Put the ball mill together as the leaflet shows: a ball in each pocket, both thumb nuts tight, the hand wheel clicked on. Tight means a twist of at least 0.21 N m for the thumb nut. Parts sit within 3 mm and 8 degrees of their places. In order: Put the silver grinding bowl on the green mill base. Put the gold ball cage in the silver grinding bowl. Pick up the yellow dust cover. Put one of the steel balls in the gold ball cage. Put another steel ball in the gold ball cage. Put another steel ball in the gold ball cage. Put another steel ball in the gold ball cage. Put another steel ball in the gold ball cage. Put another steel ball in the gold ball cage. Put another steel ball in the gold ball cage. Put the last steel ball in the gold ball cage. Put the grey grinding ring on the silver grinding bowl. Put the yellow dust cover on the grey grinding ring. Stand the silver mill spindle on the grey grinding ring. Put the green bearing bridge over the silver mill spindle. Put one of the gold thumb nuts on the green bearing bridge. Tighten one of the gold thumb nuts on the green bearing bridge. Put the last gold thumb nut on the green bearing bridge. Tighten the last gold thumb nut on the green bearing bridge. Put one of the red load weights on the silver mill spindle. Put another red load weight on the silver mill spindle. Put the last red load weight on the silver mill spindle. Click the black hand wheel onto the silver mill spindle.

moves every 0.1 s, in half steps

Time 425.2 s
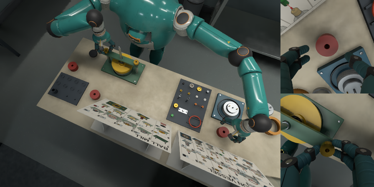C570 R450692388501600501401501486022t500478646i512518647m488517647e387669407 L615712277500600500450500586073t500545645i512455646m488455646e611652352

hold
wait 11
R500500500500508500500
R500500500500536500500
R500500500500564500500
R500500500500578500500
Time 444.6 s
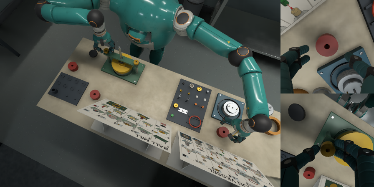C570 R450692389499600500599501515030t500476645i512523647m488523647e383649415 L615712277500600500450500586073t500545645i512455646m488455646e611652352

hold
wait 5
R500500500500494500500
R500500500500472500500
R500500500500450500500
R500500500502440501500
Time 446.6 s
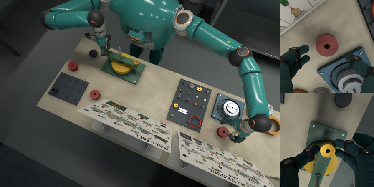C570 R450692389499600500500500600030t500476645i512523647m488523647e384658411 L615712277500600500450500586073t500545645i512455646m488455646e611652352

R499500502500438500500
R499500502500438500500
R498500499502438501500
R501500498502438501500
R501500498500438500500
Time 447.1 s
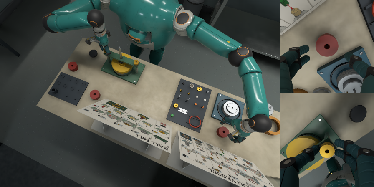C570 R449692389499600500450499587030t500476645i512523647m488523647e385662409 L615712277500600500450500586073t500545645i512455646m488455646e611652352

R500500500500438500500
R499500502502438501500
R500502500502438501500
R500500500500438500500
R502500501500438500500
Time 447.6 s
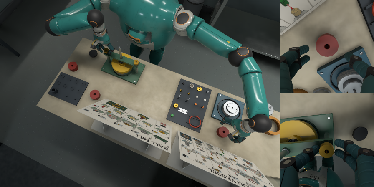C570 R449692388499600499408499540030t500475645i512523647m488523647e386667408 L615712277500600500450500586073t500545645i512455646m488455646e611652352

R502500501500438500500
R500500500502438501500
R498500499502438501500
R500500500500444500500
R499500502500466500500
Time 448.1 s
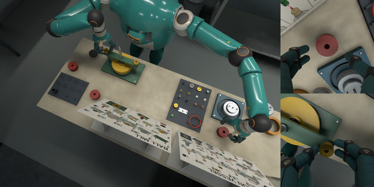C570 R450692388499600500401499487030t500475645i512523647m488523647e387668407 L615712277500600500450500586073t500545645i512455646m488455646e611652352

hold
R500500500
Rt500501500
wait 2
Rt500501500
hold
Rt500502500
hold
Rt500501500i500495500m500495500
hold
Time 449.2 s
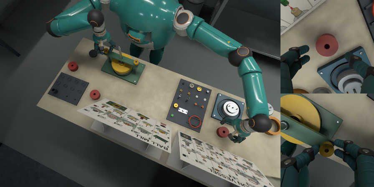C570 R450692388499600500401499485028t500476646i512521647m488521647e387668407 L615712277500600500450500586073t500545645i512455646m488455646e611652352

Ri500495500m500495500
Ri500494500m500495500
Ri500495500m500495500
Ri500494500m500495500
Rt500503499i500498499m500498499
Rt500507498i500496498m500496498
Rt500508498i500495498m500495498
Rt500508498i500495498
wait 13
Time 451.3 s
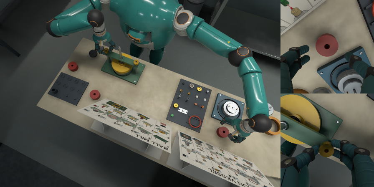C570 R450692388499600500401499485022t500477646i512515647m488516647e387668407 L615712277500600500450500586073t500545645i512455646m488455646e611652352

R500500500500502500500
R500500500500514500500
R500500500500526500500
R500500500500530500500
R500500500498532499500
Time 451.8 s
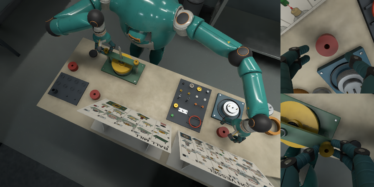C570 R449692388499600500400499504022t500477646i512515647m488516647e386667407 L615712277500600500450500586073t500545645i512455646m488455646e611652352

R500500500498532499500
R500500500500530500500
R501500498500530500500
R501500498500532500500
R500500500500532500500
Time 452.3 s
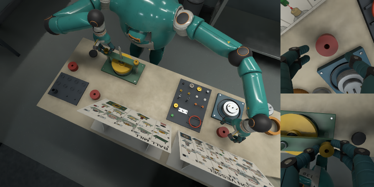C570 R449692389499600500406499533021t500477646i512515647m488516647e386665408 L615712277500600500450500586073t500545645i512455646m488455646e611652352

R500500500500530500500
R500500500500530500500t500506498
R500500500498530499500t500505499i500497499m500496499
R501500498498530499500
R501500498500532500500
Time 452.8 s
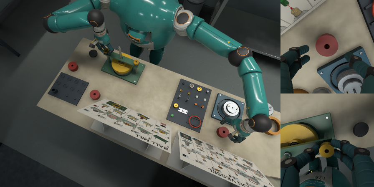C570 R449692389499600500419499558022t500477646i512515647m488517647e385663409 L615712277500600500450500586073t500545645i512455646m488455646e611652352

R500500500500532500500m500495498
R500500500500530500500
R500500500500530500500
R500500500500528500500
R501500498500518500500
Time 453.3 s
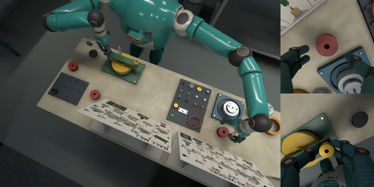C570 R449692389499600500436499577022t500477646i512515647m488517647e384661410 L615712277500600500450500586073t500545645i512455646m488455646e611652352

hold
hold
R500500500498506499500m500494498
R500500500497532501500
R500500500499560502500
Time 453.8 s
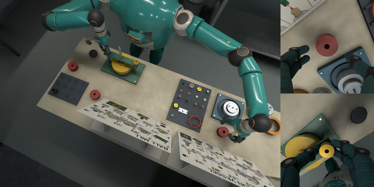C570 R449692389498600499452500588021t500478646i512515647m488517647e384660410 L615712277500600500450500586073t500545645i512455646m488455646e611652352

R501500498500574500500
R500500500498576499500
R500500500498574499500
R500500500498574499500t500505498i500496499m500493498
R500500500498576499500
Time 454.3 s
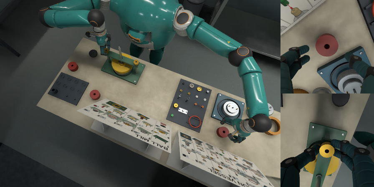C570 R450693390499600499519501598021t500478646i512515647m488517647e383656412 L615712277500600500450500586073t500545645i512455646m488455646e611652352

R500500500498574499500i500495498
R501500498500574500500t500506498m500492497
R501500498500574500500
R500500500498576499500
R500500500498576499500m500492498
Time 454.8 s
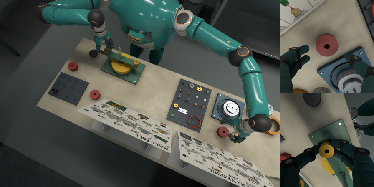C570 R450693390499600500578501563021t500478645i512515646m488517646e383652414 L615712277500600500450500586073t500545645i512455646m488455646e611652352

R500498500498574499500
R500498500498574499500
R500500500500568500500
R500500500500542500500t500505498i500497499m500493497
Rt500504499m500494498
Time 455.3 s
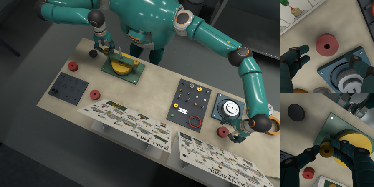C570 R451693390499600499599501515021t500478645i512515646m488517647e383648415 L615712277500600500450500586073t500545645i512455646m488455646e611652352

Ri500498500
hold
R500500500t500503499m500496499
Rt500501500i500499500m500499500
Rt500499500i500501500m500501500
Rt500498500i500502500m500502500
Rt500497500i500504500m500503500
hold
Rt500499500i500505500m500504500
Rt500502500i500505500
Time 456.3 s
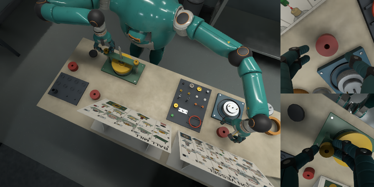C570 R451693390499600499599501515029t500474646i512519647m488521647e383648415 L615712277500600500450500586073t500545645i512455646m488455646e611652352

hold
hold
hold
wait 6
R500500500500494500500
R500500500500472500500
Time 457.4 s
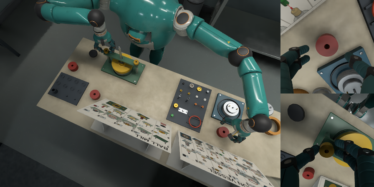C570 R451693390499600499599501515030t500476646i512523647m488523647e383648415 L615712277500600500450500586073t500545645i512455646m488455646e611652352

R500500500500450500500
R499500497502440501500
R499500497502438501500
R501500498500438500500
R500500500500438500500
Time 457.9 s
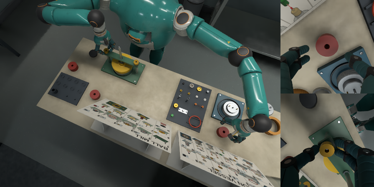C570 R451693390499600499577501564030t500476646i512523647m488523647e383652414 L615712277500600500450500586073t500545645i512455646m488455646e611652352

R500500500502438501500
R501500498502438501500
R501500498500438500500
R500502500500438500500
R499500502502438501500
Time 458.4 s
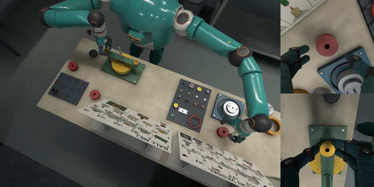C570 R450693389499600500529501596030t500476646i512523647m488523647e384656412 L615712277500600500450500586073t500545645i512455646m488455646e611652352

R499500502502438501500
R500500500500438500500
R500500500500438500500
R500500500502438501500
R500500500502438501500
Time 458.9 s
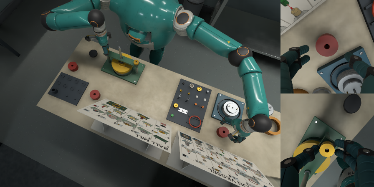C570 R450693389499600500477500597030t500476646i512523647m488523647e385660410 L615712277500600500450500586073t500545645i512455646m488455646e611652352

R500500500500438500500
R500500500500438500500
R500500500500438500500
R501500498500438500500
R501500498502438501500
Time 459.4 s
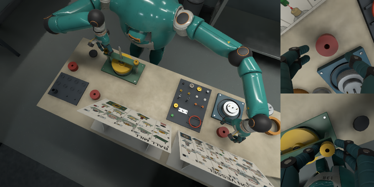C570 R450692389499600500427499569030t500476646i512523647m488523647e386664408 L615712277500600500450500586073t500545645i512455646m488455646e611652352

R500502500502438501500
R499500502500438500500
R499500502500438500500
R500500500502438501500
R500500500502438501500
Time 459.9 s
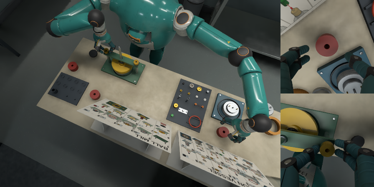C570 R450693389499600500401499512030t500476646i512523647m488523647e387668407 L615712277500600500450500586073t500545645i512455646m488455646e611652352

R500500500500444500500
R500500500500466500500
hold
hold
hold
hold
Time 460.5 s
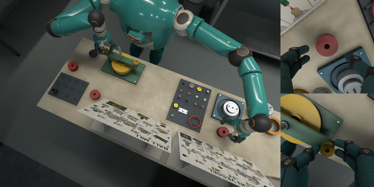C570 R450693388498600500401498485030t500476646i512523647m488523647e387668407 L615712277500600500450500586073t500545645i512455646m488455646e611652352

hold
hold
Rt500506500i500494500m500494500
hold
Rt500506500i500494500m500494500
Rt500500499i500494499m500499499
Rt500504499i500498499m500497499
Rt500507497i500496498m500495498
Rt500510497i500495498m500493498
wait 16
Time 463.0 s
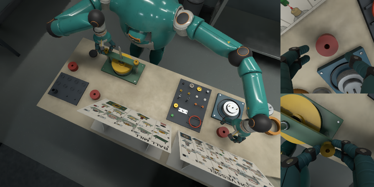C570 R450693388498600500401498485021t500479646i512517646m488518647e387668407 L615712277500600500450500586073t500545645i512455646m488455646e611652352

R500500500500508500500
R500500500500536500500
R500500500498566499500
R500500500498578499500
R498500499498580499500
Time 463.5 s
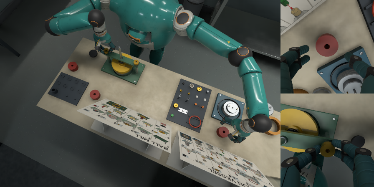C570 R450693388499600500403499526021t500480646i512517646m488518647e386665408 L615712277500600500450500586073t500545645i512455646m488455646e611652352

R500500500500580500500
R500500500500580500500
R500500500498580499500
R500500500498580499500
R500500500500482500500
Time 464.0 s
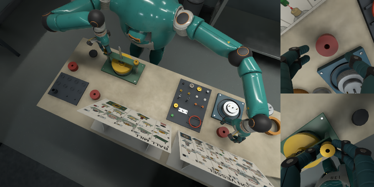C570 R450693389499600500446500584021t500480646i512517646m488518647e385660410 L615712277500600500450500586073t500545645i512455646m488455646e611652352

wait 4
Rt500506498i500496499m500495499
Rt500502500i500499500m500499500
Rt500499500i500501500m500501500
Rt500498500i500502500m500502500
Rt500497500i500504500m500504500
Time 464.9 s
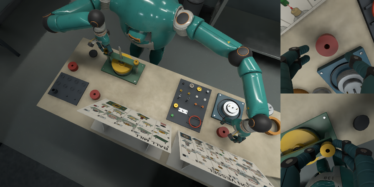C570 R450693389499600500429499570024t500478646i512519647m488520647e385662409 L615712277500600500450500586073t500545645i512455646m488455646e611652352

Rt500497500
Ri500503500
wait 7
Rt500499500
Rt500499499
hold
Rt500501500
Rt500501500i500501500
hold
R500500500500494500500
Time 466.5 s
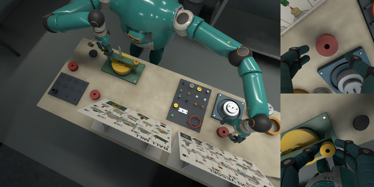C570 R450693389499600500429499570030t500475646i512523647m488523647e385662409 L615712277500600500450500586073t500545645i512455646m488455646e611652352

R500500500500472500500
R500500500500450500500
R500500500502440501500
R500500500502436501500
R500500500502436501500
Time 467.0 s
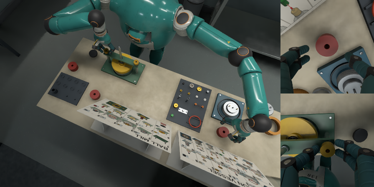C570 R450693388498600500406499534031t500475646i512523647m488523647e386665408 L615712277500600500450500586073t500545645i512455646m488455646e611652352

R499500502500444500500
R500500500500468500500
hold
hold
R499500502500500500500
hold
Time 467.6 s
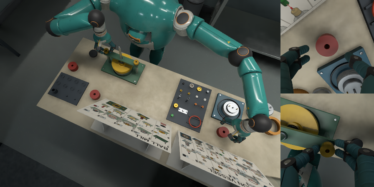C570 R450693388498600500400498508031t500475646i512523647m488523647e387667407 L615712277500600500450500586073t500545645i512455646m488455646e611652352

hold
hold
Rt500505500i500494500m500493500
hold
Rt500505500i500494500
Rt500499500i500494500m500493500
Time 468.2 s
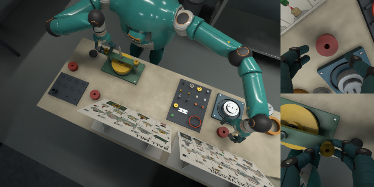C570 R450693389498600500400498508023t500478646i512518647m488518648e387667407 L615712277500600500450500586073t500545645i512455646m488455646e611652352

R498500499i500494500m500498499
Rt500505499i500497499m500496498
Rt500509497i500496497m500494497
Rt500510497
Ri500496498m500493498
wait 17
R500500500500502500500
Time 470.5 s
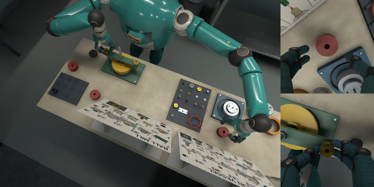C570 R450693388498600500400498508021t500478646i512516646m488517647e386667407 L615712277500600500450500586073t500545645i512455646m488455646e611652352

R500500500500510500500
R500500500500518500500
R500500500500522500500
R500500500500522500500
R500500500500522500500
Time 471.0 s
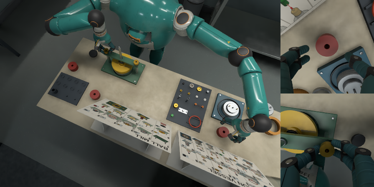C570 R450693389498600500403498523021t500479646i512516646m488517647e386666408 L615712277500600500450500586073t500545645i512455646m488455646e611652352

R500500500500522500500
R500500500498520499500
R500500500498520499500
R500498500500522500500
R500500500500522500500
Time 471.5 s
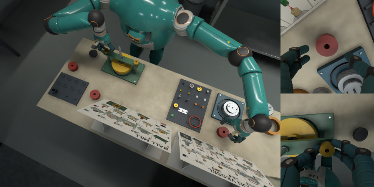C570 R450693389499600500409499542021t500479646i512516646m488517647e386665408 L615712277500600500450500586073t500545645i512455646m488455646e611652352

R500500500500522500500
R500500500500522500500
R500500500500522500500
R500500500500522500500
R500500500500522500500
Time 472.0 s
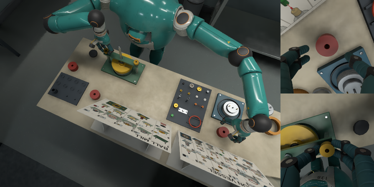C570 R450693389499600500421499561021t500479646i512516646m488517647e385663409 L615712277500600500450500586073t500545645i512455646m488455646e611652352

R500500500498522499500
R500500500498522499500
R500500500500496500500
R500500500502486501500
hold
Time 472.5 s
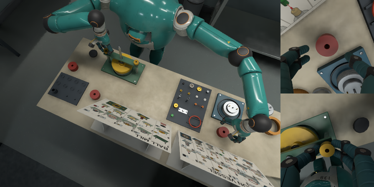C570 R450693389499600500424499565021t500479646i512516646m488517647e385663409 L615712277500600500450500586073t500545645i512455646m488455646e611652352

hold
hold
Rt500506498i500497499m500495498
Rt500502500i500499500m500499500
Rt500499500i500501500m500501500
Rt500498500i500502500m500502500
Rt500496500i500504500m500503500
Rm500503500
Rt500497500
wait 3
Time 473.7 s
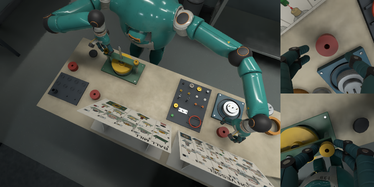C570 R450693389499600500424499564030t500474646i512521647m488521647e385663409 L615712277500600500450500586073t500545645i512455646m488455646e611652352

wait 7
R500500500500496500500
R500500500500474500500
R500500500502454501500t500501500i500501500m500503500
R501500498502446501500t500502500i500502500
R501500498500444500500m500502499
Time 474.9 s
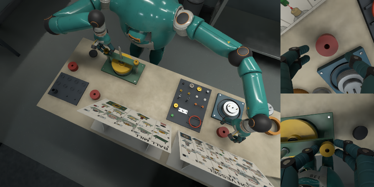C570 R450693389498600501409498541031t500474646i512522647m488523647e386665408 L615712277500600500450500586073t500545645i512455646m488455646e611652352

R500500500500444500500
R500500500502450501500
R500500500502470501500
R500500500500490500500
hold
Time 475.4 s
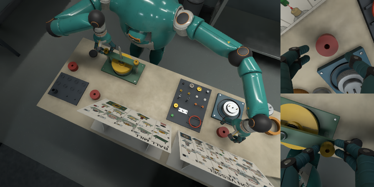C570 R450693388498600501400498507031t500475646i512523647m488523646e387667407 L615712277500600500450500586073t500545645i512455646m488455646e611652352

hold
hold
R501500498
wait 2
Rt500501500i500499500
Rt500506500i500495500m500495500
hold
Rt500506500i500495500
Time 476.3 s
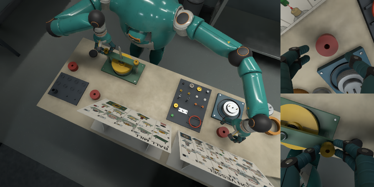C570 R450693388498600500400498507026t500478646i512521647m488522646e387667406 L615712277500600500450500586073t500545645i512455646m488455646e611652352

Rt500500499i500495500m500495500
Rt500500499i500495500m500501500
Rt500506498i500497499m500497499
Rt500512496i500494497m500494497
Rt500515495i500492496m500491497
Rt500512496i500493497m500493498
hold
Rt500512496m500493498
hold
Rm500492498
Rt500514495i500491497m500491497
Rt500515495i500490497m500490497
Rt500515494
R500500500
Ri500490496
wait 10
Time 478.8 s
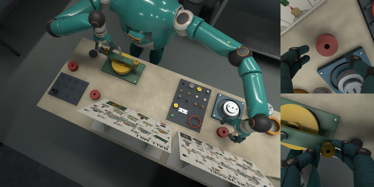C570 R450693388498600500400498507019t500481645i512517646m488518646e387667406 L615712277500600500450500586073t500545645i512455646m488455646e611652352

R500500500500502500500
R500500500500510500500
R500500500500518500500
R500500500500522500500
R500500500500522500500
